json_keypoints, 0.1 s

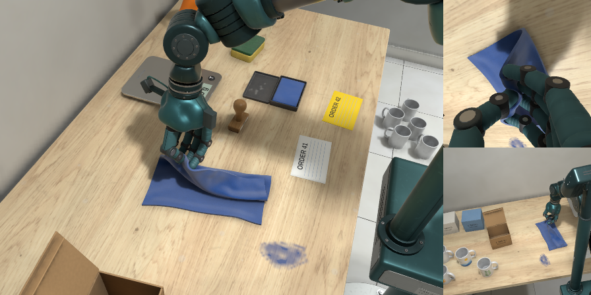R -90 624 879, -19 -1 -98, 94 -30 -18, 0, tips 0 -8 143, 35 -7 142, 12 8 148, -12 7 149, -35 -9 141. Camera -575 388 1510, 63 20 -75, 35 -94 4
{"arm": {"points": [-67.4, 625.0, 996.5, -99.3, 626.7, 880.4, -80.6, 620.6, 876.9], "thumb": [0.0, -8.0, 142.5], "index": [34.5, -7.4, 141.9], "middle": [11.5, 7.6, 147.8], "ring": [-11.5, 7.2, 148.6], "little": [-34.5, -9.4, 141.2]}}

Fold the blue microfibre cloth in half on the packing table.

{"arm": {"points": [-77.5, 628.7, 988.1, -115.5, 630.9, 873.9, -97.9, 622.6, 869.6], "thumb": [0.0, 13.7, 129.4], "index": [34.5, -7.5, 141.8], "middle": [11.5, -7.0, 140.8], "ring": [-11.5, -9.9, 140.6], "little": [-34.5, -9.2, 141.4]}}
